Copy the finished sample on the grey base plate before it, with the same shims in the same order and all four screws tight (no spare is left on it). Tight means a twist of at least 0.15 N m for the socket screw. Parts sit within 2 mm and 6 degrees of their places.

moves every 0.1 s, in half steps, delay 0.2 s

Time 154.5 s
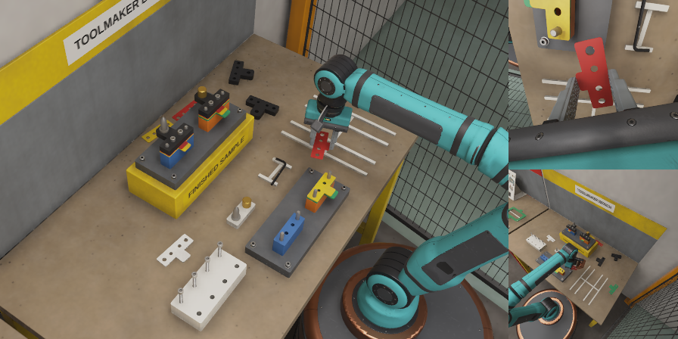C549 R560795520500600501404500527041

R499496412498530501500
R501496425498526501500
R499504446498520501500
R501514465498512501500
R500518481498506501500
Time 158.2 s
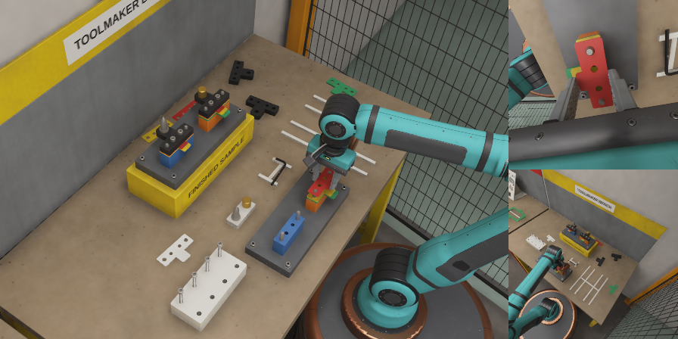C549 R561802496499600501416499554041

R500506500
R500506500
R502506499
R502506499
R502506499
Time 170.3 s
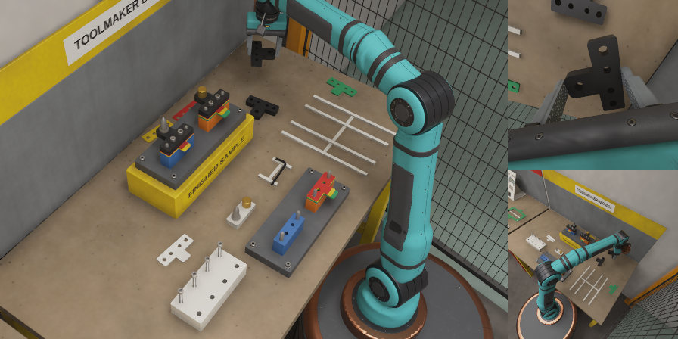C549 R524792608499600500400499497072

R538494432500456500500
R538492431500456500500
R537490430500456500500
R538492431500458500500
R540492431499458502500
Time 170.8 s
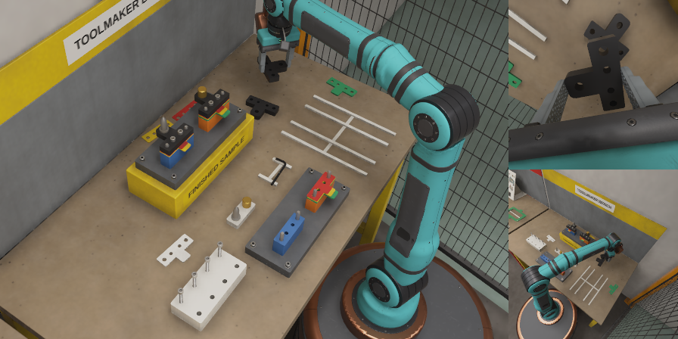C549 R532792593499600500407500463072

R539492430499456502500
R539492430500456500500
R536492429500456500500
R535494430500456500500
R537496429500456500500
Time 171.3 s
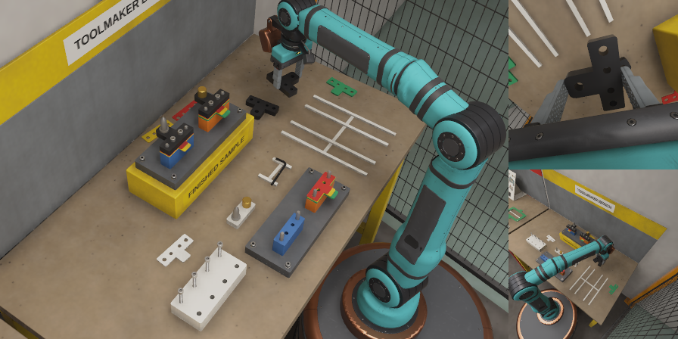C549 R541791578499600500425499434072

R536496432500458500500
R531496432500458500500
R523494433498456501500
R515494432498456501500
R510494431498456501500
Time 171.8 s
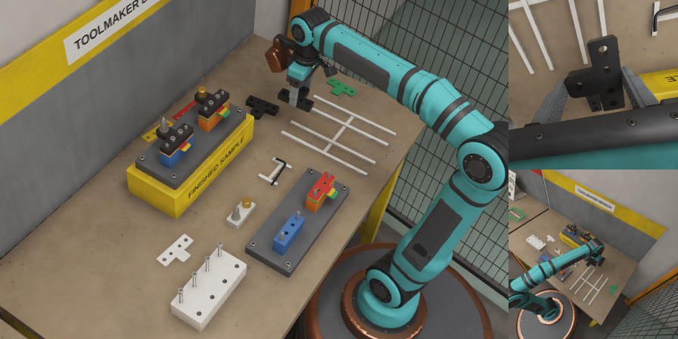C549 R548791563499600500451500413072

R507496429500456500500
R506496431500456500500
R505494433500458502500
R507496434498458502500
R507496433500456500500
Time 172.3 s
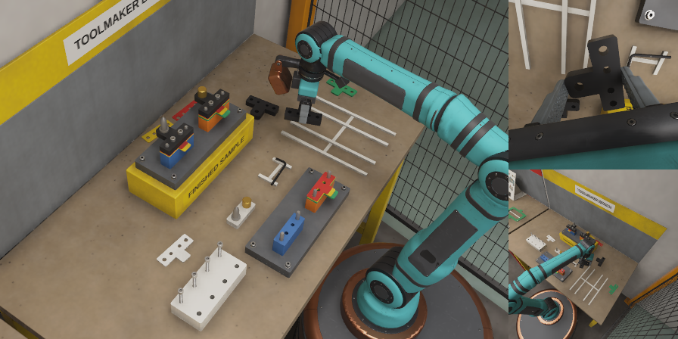C549 R550791548499600500484500401072

R510496434500456500500
R508494434500456500500
R509494437498456500500
R509494439498456500500
R507494438498456500500
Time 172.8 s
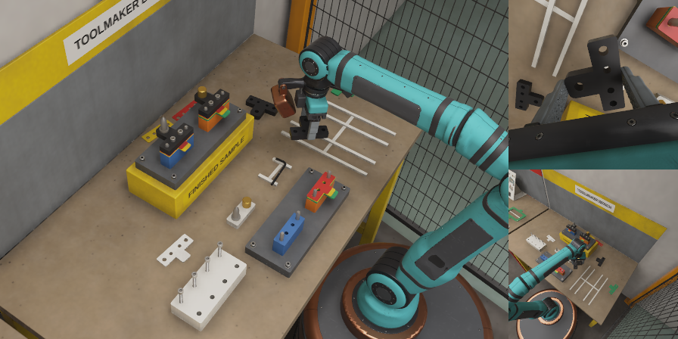C549 R552791533499600500517501402072

R508492437499458502500
R508494437499458502500
R509496435500458500500
R510496434498456499500
R508496433498456499500
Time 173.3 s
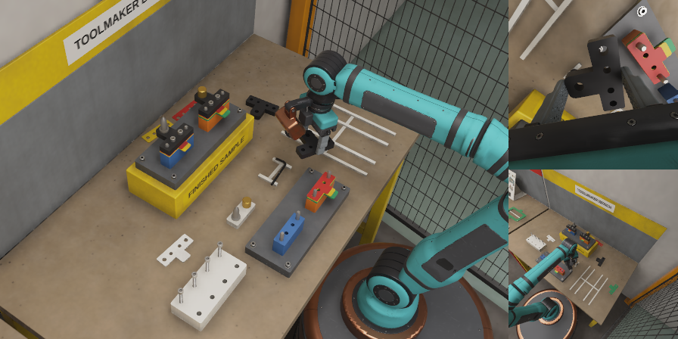C549 R553791519499600500549501413072

R509494439497458500500
R508496443499462502500
R507498450499468501500
R505500458500472500500
R503498475
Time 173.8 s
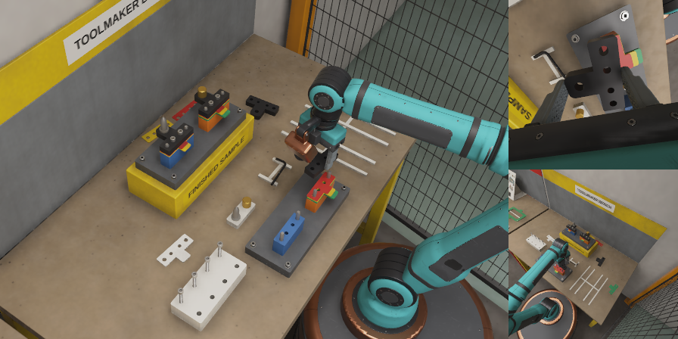C549 R555791506499600500575500433072

hold
hold
hold
hold
hold
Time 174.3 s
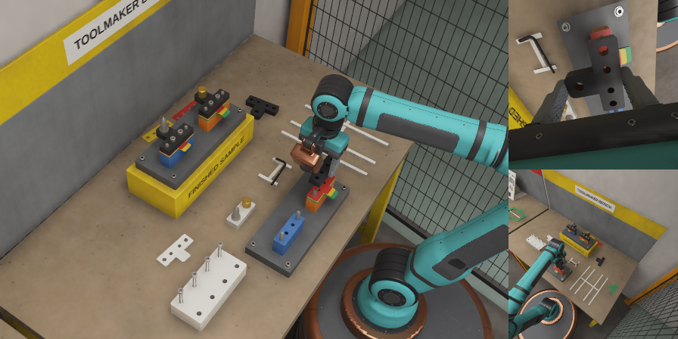C549 R555792500499600500582500443072

R500496500
R500498500
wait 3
R502510496500498500500
R504524495500496500500
R504528495
R502520496
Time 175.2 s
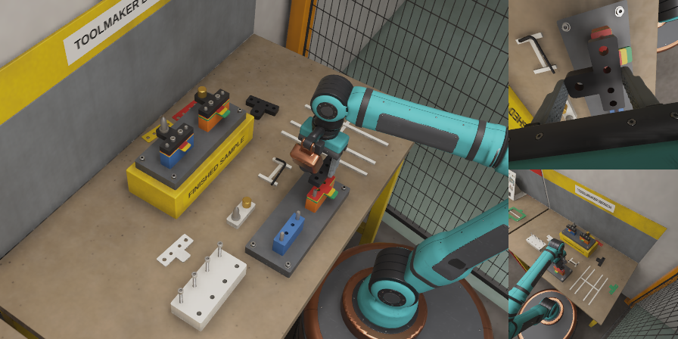C549 R555792500499600500582500443072

R502508499
hold
hold
hold
R502498499499500498500
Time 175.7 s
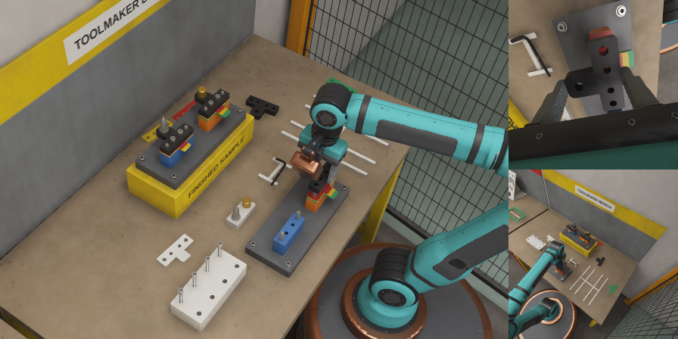C549 R555797500499600500583500444072

R504502499
hold
hold
hold
hold
R500496500
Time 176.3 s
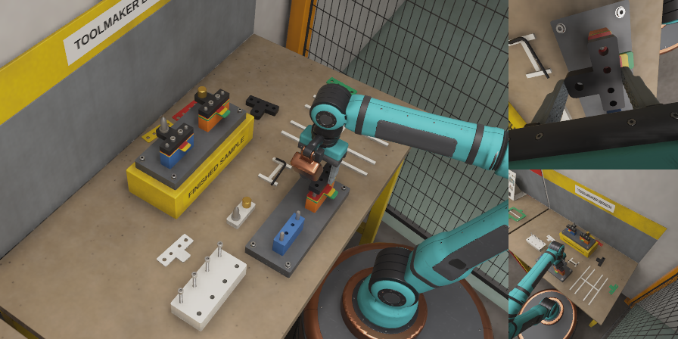C549 R556798500500600499583499444072

R500498500
R500500500
R502502499
R502504499
R502504499
R502504499
R501504497
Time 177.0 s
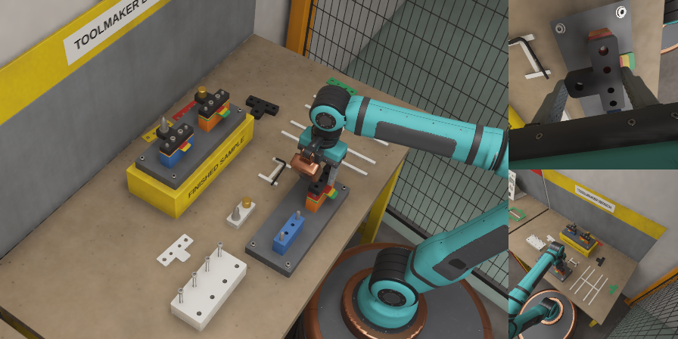C549 R556799500500600499583499444072

R499502498
R500502500
R500504500
R503506501
R503506501
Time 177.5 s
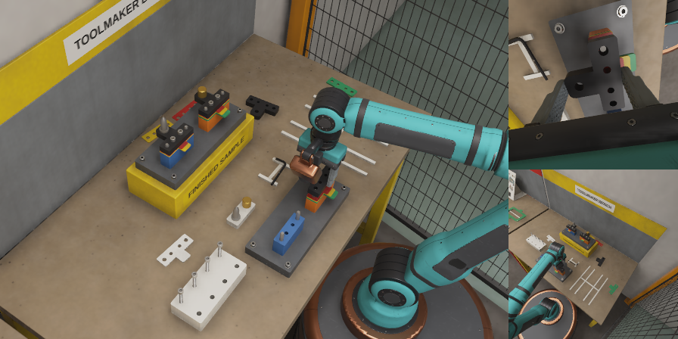C549 R556801500500600499583499445072

R503506501
R502504499
R502504499
R502502499
R502504499
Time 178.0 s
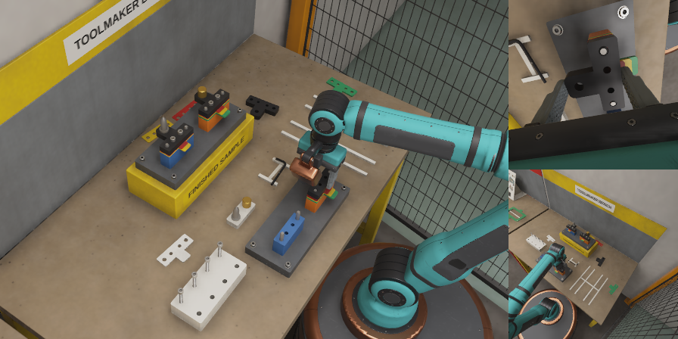C549 R556803500500600499583499444072

R502504499
R502504499
R502504499
R502508499
R502496499
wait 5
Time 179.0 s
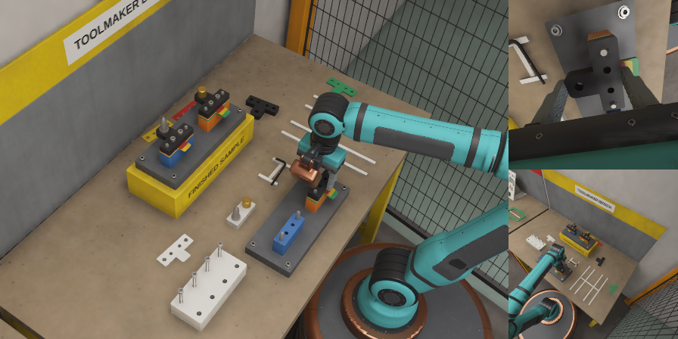C549 R556805500500600499583499445072

R502498499500500500514
hold
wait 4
R500488500
R500476500
R500460500
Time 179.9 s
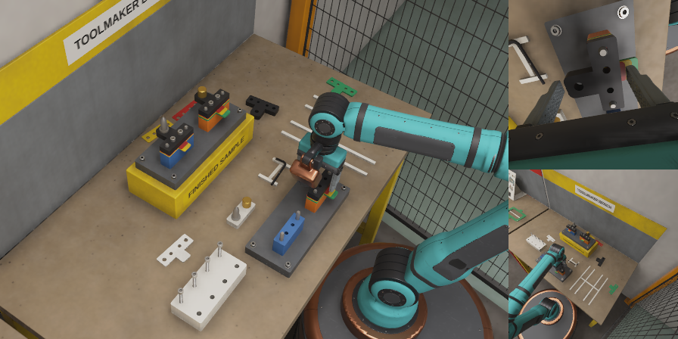C549 R556804500500600499583499445086

R500454500
R502464499
hold
hold
hold
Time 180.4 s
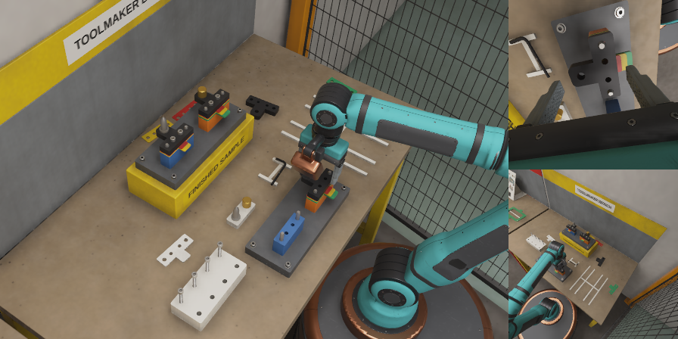C549 R556797500500600499583500445086

R494494494501500502460
R485486488501500502460
R471480478500500500460
R459478467500500500475
R445486453
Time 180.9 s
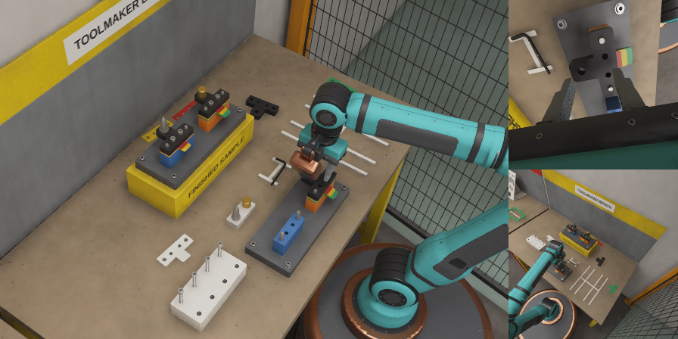C549 R554795498500600500583500445042

R434494441498500501500
R422498434
R416498431
R411498427
R410500423
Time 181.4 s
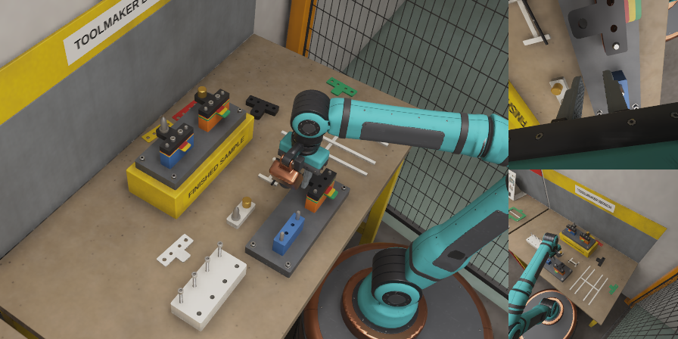C549 R541793487500600500583500444027

R411500420
R410498418
R410498419
R410500416
R413498413
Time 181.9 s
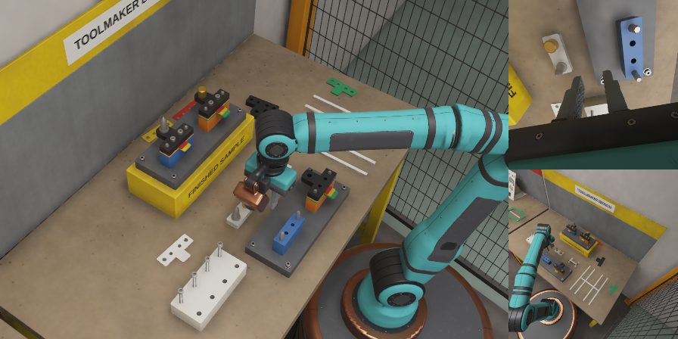C549 R521793470500600500583500444027

R415498415
R420500423
R428510435
R451528456
R473544474
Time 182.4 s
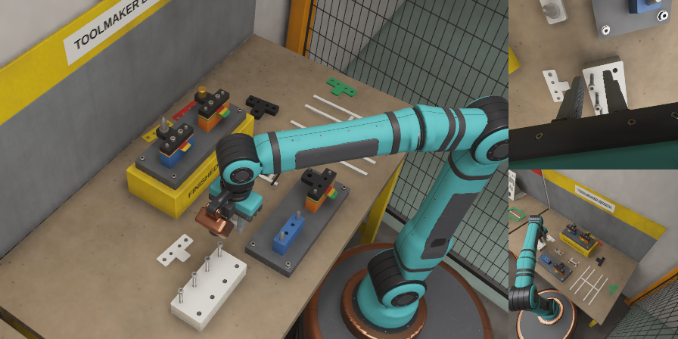C549 R501793452500600500583500444027

R491548489
R496544498
R498532501
R501520502
R501508502
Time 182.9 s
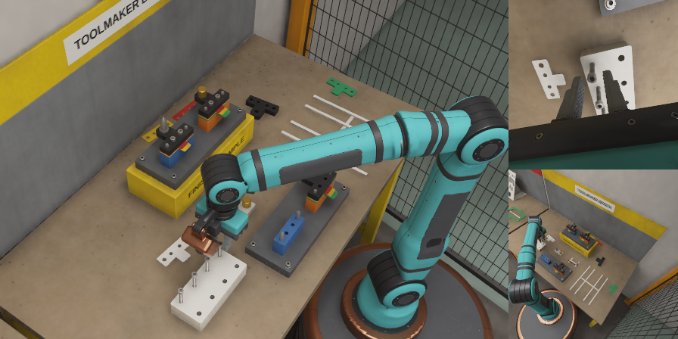C549 R496803447500600499583500444027

hold
hold
R503498501
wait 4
R503496501
hold
hold
hold
R503498501500500500473
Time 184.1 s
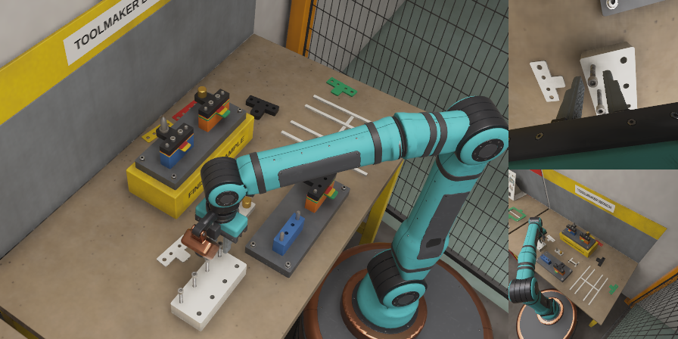C549 R496805448500600499583500444027

hold
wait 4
R502494503
R502490503
R502484503
R502482503
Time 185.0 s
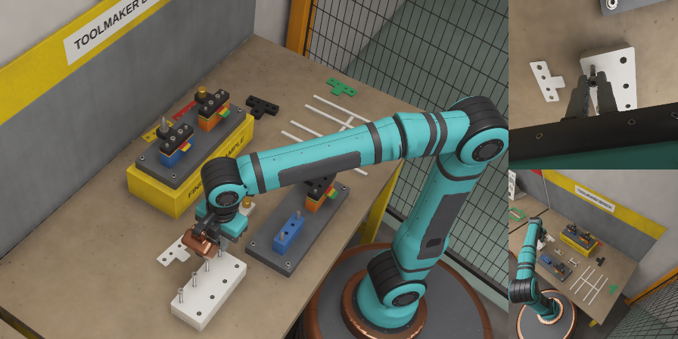C549 R496805448500600499583500444012

R501482502
R501484502
R503486501
R504486502
R504484502
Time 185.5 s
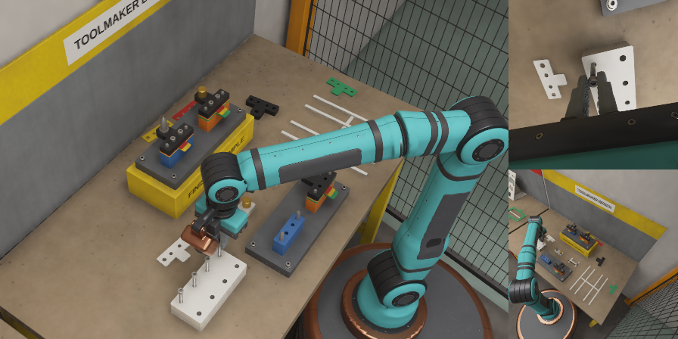C549 R496802448500600499583500444012

R501482502
R501482502
R501484502
R501486502
R504486502
